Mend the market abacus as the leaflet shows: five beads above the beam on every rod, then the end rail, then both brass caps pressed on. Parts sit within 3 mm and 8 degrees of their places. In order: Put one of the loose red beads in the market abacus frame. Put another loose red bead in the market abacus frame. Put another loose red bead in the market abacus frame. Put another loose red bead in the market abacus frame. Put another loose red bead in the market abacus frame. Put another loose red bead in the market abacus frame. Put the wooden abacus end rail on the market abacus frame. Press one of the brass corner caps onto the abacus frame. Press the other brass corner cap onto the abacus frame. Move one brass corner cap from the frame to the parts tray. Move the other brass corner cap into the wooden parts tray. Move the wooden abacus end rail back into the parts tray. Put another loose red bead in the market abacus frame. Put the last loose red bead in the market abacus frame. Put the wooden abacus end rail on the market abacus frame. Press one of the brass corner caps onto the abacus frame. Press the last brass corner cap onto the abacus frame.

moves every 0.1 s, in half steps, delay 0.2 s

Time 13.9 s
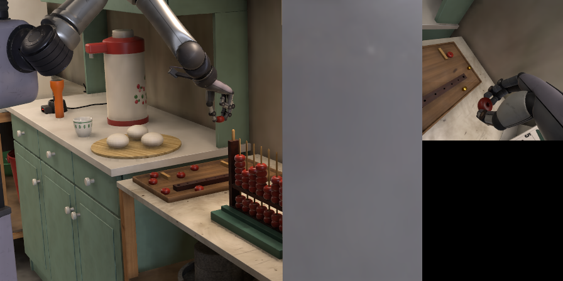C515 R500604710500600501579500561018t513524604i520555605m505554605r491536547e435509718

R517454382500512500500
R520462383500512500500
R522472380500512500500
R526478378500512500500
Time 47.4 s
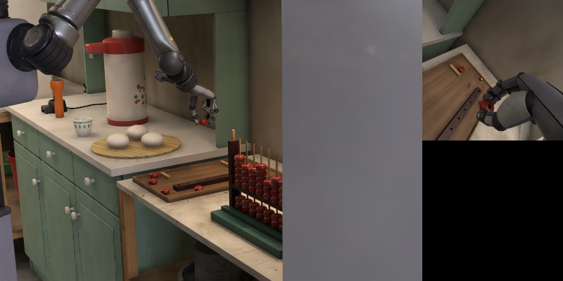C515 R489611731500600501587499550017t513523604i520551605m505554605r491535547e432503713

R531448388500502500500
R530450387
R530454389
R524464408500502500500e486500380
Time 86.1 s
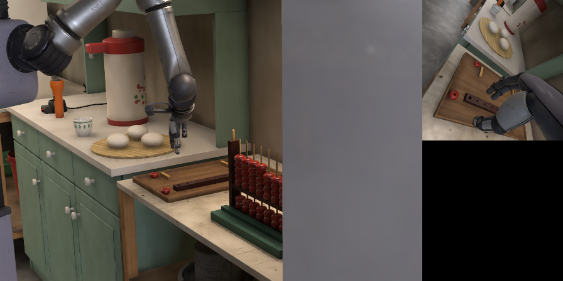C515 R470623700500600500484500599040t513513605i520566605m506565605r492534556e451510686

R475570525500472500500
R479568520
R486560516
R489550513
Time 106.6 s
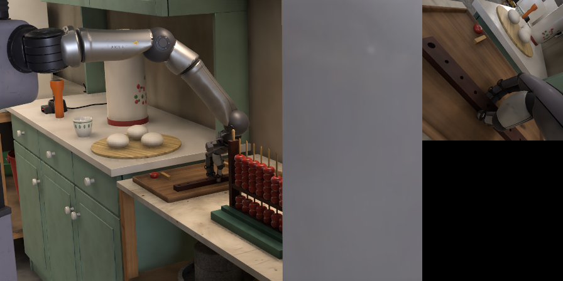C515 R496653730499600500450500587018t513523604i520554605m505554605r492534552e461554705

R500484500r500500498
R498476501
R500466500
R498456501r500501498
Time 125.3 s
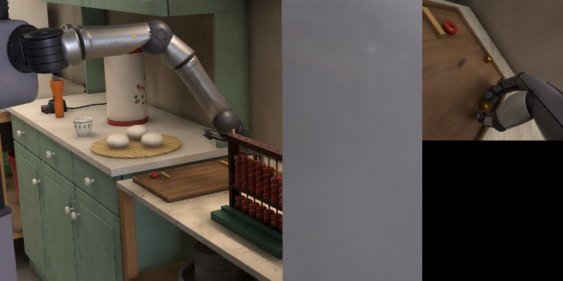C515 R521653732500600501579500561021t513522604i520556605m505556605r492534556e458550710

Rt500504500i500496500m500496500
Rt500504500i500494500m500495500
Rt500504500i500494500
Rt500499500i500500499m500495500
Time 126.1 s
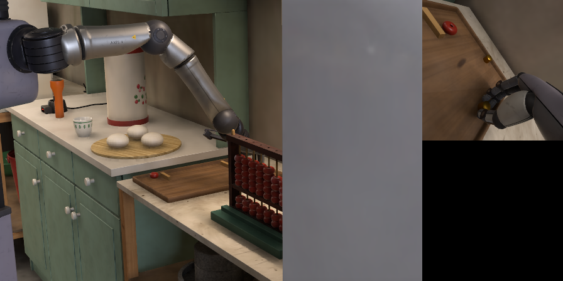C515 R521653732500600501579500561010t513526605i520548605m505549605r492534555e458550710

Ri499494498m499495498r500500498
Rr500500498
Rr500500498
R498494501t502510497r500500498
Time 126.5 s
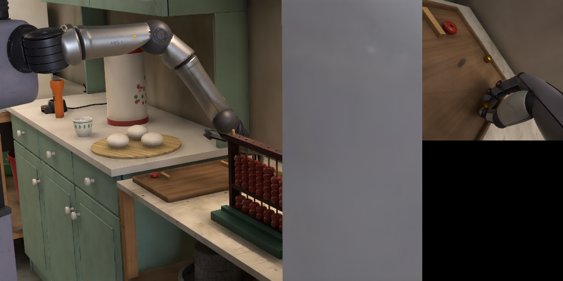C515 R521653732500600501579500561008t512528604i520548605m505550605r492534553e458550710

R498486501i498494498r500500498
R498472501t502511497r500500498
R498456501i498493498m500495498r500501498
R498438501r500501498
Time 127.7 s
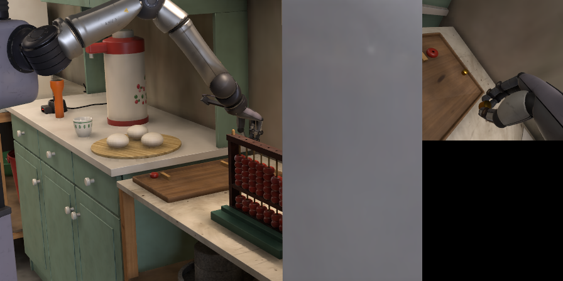C515 R520625729500600501581499559007t512528604i520548606m505548605r492536547e455527706

R462414416500508500500
R460420412498508501500
R458422409498508501500
R459424411
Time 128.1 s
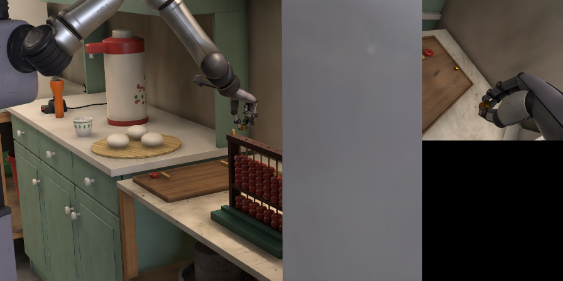C515 R515611717501600501584499555007t512528604i520548606m505548605r492536547e449512700

R464426411501508502500
R468430406
R473438401501508502500
R478446394498508501500e470472486
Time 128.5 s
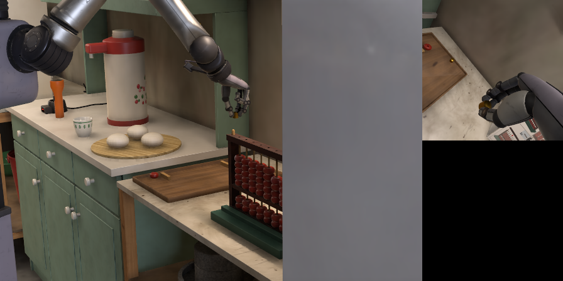C515 R509599703501600501586499552007t512528604i520548606m505548605r492536547e441502693

R480452386498508501500e481482494
R485462381498506501500e496496502
R493474379e513508495
R499488383
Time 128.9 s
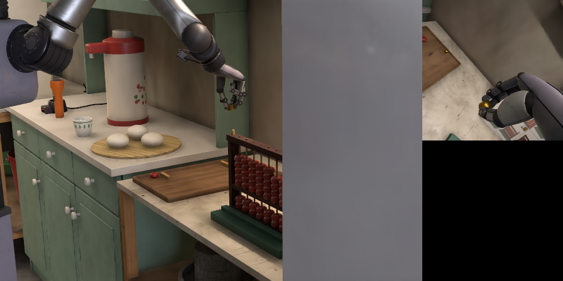C515 R506591686500600501588499548007t512528604i520548606m505548605r492536547e436496690

R504498389500502500500
R506512409
R504528435
R502536461
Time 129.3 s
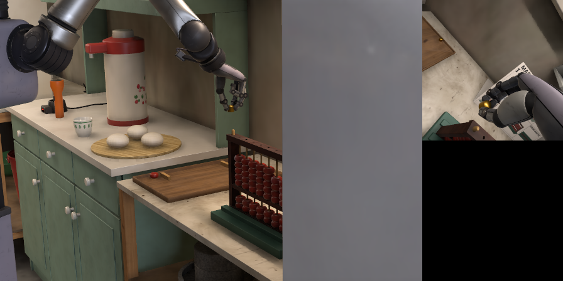C515 R506589668500600501588500547007t512528604i520548606m505548605r492536547e438498687

R500536482
R499526494
hold
R498506501
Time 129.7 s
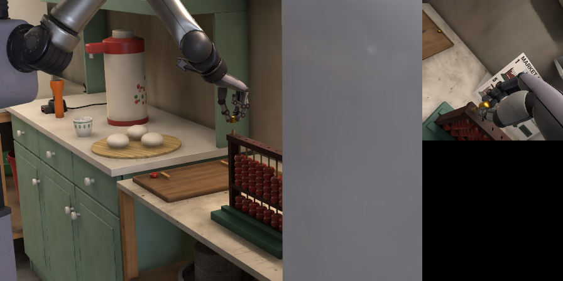C515 R507594661500600501588500547007t512528604i520548606m505548605r492536547e442501681

hold
hold
hold
hold
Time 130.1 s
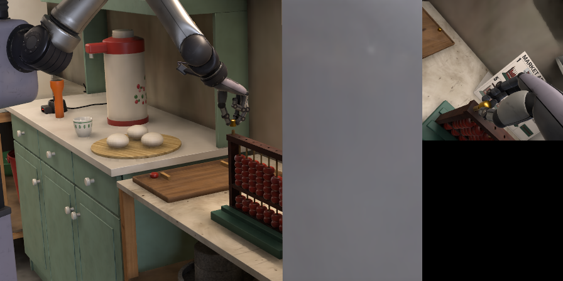C515 R507596661500600501588500547007t512528604i520548606m505548605r492536547e443502680

hold
hold
R499498503
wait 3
R498500501
R496504502
R496506502
R496508502
R496506502
hold
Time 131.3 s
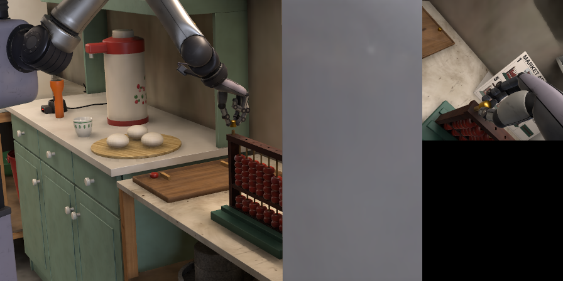C515 R507596661500600501588500547007t512528604i520548606m505548605r492536547e444502680

hold
hold
R498500501
hold
R497504499
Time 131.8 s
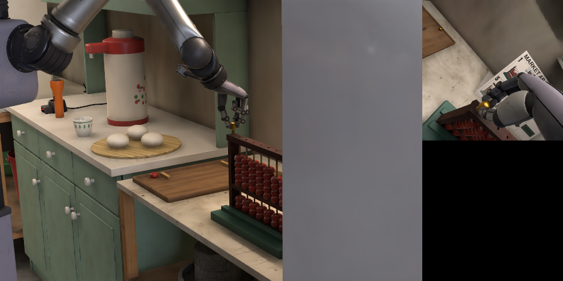C515 R507597661500600501588500547007t512528604i520548606m505548605r492536547e444502680

R497506499
R497508499
R498508501
R498508501
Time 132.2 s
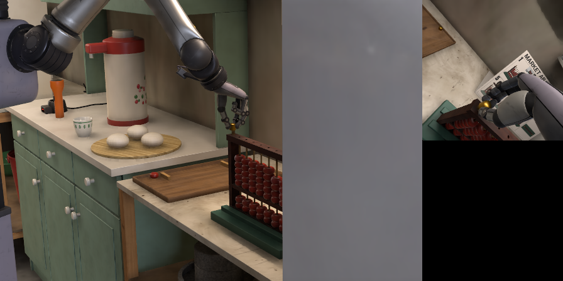C515 R507598661500600501588499547007t512528604i520548606m505548605r492536547e444502679

R498508501t501512496i498491496
R498506501
hold
R498502501
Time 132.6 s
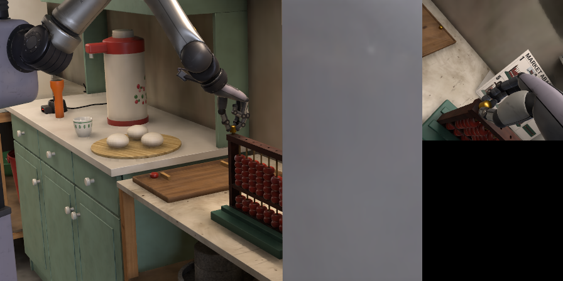C515 R507600661500600501588500547007t512529604i520548605m505549605r492536547e445503679

hold
hold
hold
Rt503516494i498490496m500492496
Rt505528487i497484493m500487493r500500501
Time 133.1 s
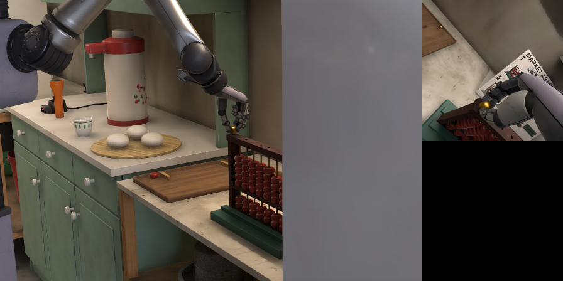C515 R507600661500600501588500547007t511528604i519547605m505549605r492536547e445503679

R498500501t506536480i496480490m499482490
R496502502t506536479m498482489
R496504500r500500499
R496508500t509534479m498480488
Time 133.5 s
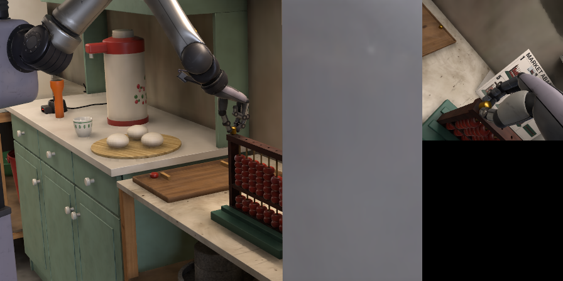C515 R507600661500600501588500547005t511529604i520546605m506549605r492536548e445504679

R498510501t511533480m497479487
R498510501
R500512500
R500512500t513532481m498478486
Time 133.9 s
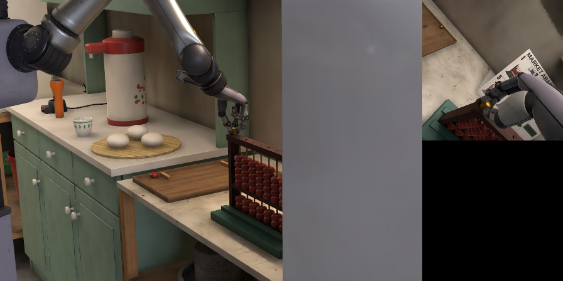C515 R507601661500600501588499547002t507532602i521545604m505550605r492536547e446504678

R498514501
hold
Rt514532480
hold
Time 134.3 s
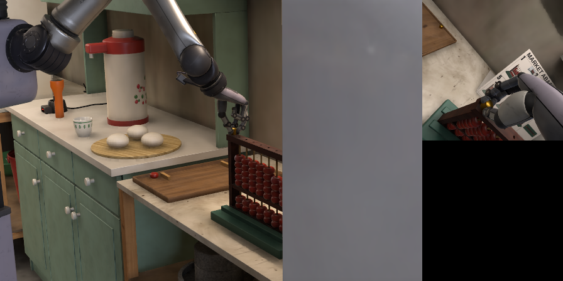C515 R507601661501600501588499547002t507532602i521544604m505550605r492536547e446504678

hold
R497508499t514527486i495485492m499483490r500501500
R497506499t514520491i496489494m499487493
R497502499t513513496i497492496m500490495
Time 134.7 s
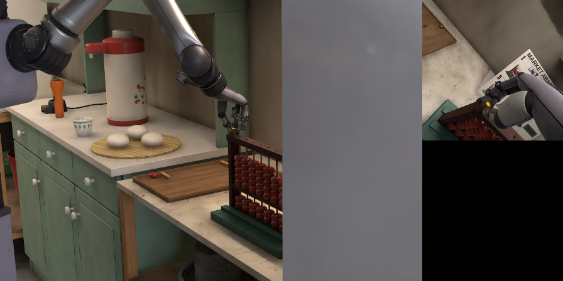C515 R507601661501600501588499547003t508532602i521544604m505550605r492536547e446504678

R498500501t510509497i497493497m500492496
R498496501t507507498i498494498m501494497
R496494500t505506499i498496499m500495498
R496492500t504505499i498497499r500499500
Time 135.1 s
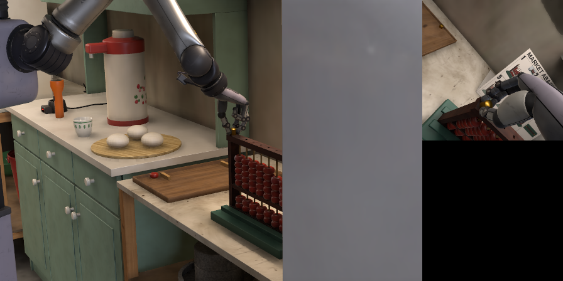C515 R507601661500600501588499547006t512529604i521546605m505549605r492537547e446504678

R496490500t503504499i498497499m500496498r500499501
R497490499t502503499i499498499m500496498r500499502
R497490499m500497498r500499503
R497488499t500502499
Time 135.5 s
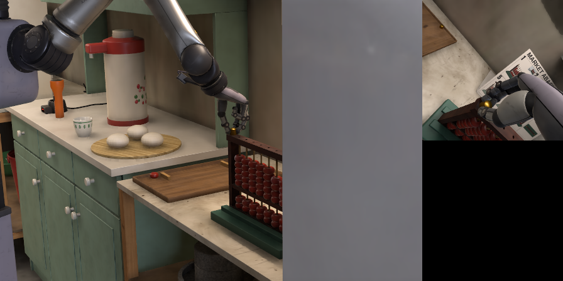C515 R507601661500600501588500547008t514528604i520548605m505550605r492536547e445504678

R497488499m500497499r500499502
Rt499502500
Rt499502500i499497499r500500502
hold
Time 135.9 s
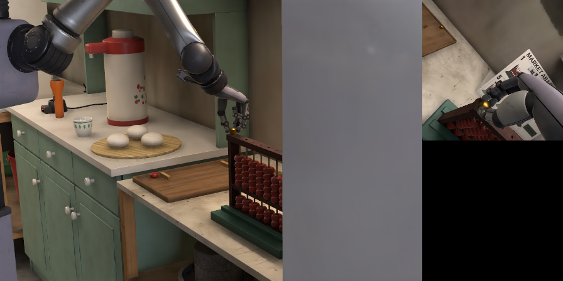C515 R507600661500600501588500547009t514528604i520549605m505551605r492535550e445503679

Rr500500501
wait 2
Rt500501500i500498500m500498500
Rt500501500i501500500m500500501
Rt500498500i500501500m500502500
Rt500497500i499503499m500503499
Rt500495500i500504500m500504499
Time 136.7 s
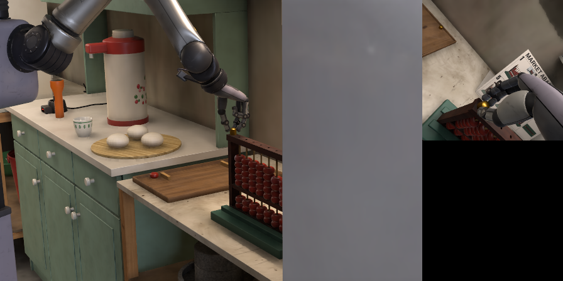C515 R507599661500600501588500547011t514527605i521550606m506552607r492535552e445503679

Rt500492500i500509499m500507499r500500501
Rt499492500i499512500m500508500r500499502
Ri499508500r500499503
hold
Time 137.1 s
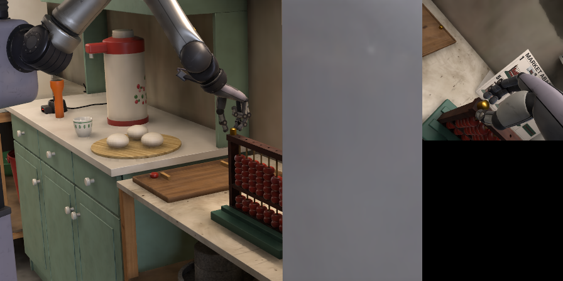C515 R507599661500600501588500547023t514521605i521557605m506558605r492535552e445503679

Rr500500502
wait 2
R498494501i500499500
R499488503e495494498
R498480501
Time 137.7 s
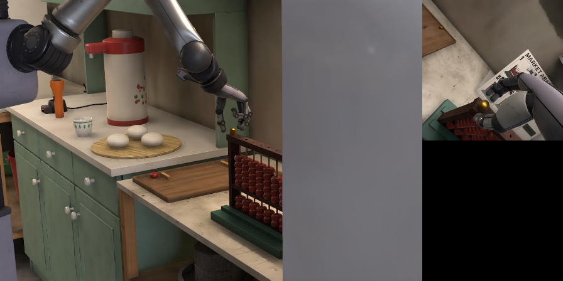C515 R507599661500600501588500547033t513517605i520563606m506562606r492534555e445503679

R498474501
R498470501
R499468503
R499470503
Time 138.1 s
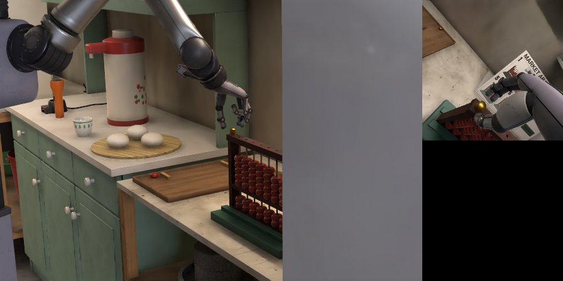C515 R507597661500600501588500547032t513517605i520562606m506562606r492534555e444502679

R497474504
R496482502
hold
R498494501
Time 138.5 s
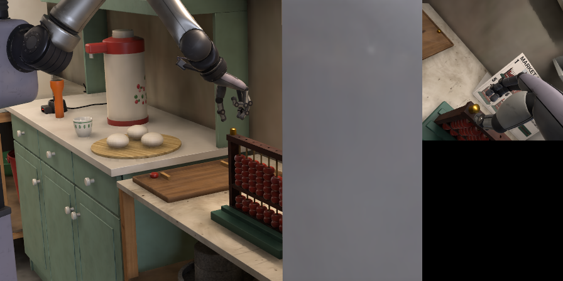C515 R507592661500600501588499547032t513517605i520562606m506562606r492534555e442500681

hold
hold
hold
hold
B498497506
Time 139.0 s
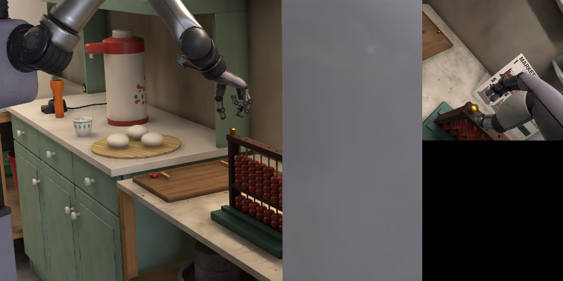C515 R507592661500600501588500547032t513517605i520562606m506562606r492534555e442500682

B495493515
B491487527
B487482537
B483477547
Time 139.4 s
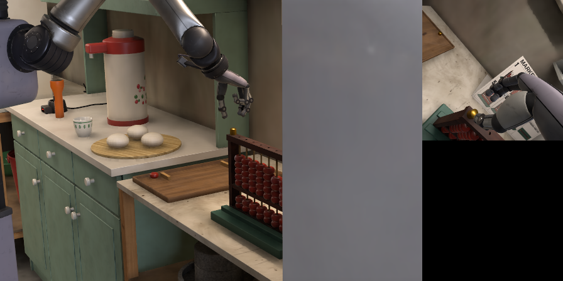C515 R508591664500600501587500549032t513517605i520562606m506562606r492534555e442500682

B481473556
B479468565
B477465572
B475462576
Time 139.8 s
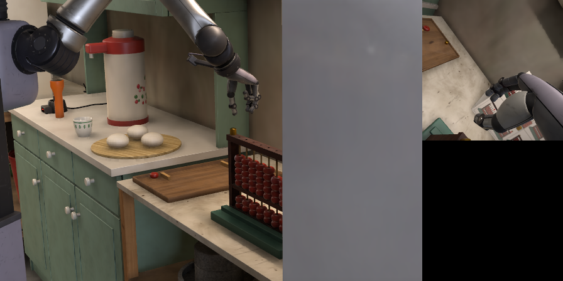C515 R514592674500600501579499561032t513517605i520562606m506562606r492534555e446500683

B474461580
B474460582
B474459583
B474459581
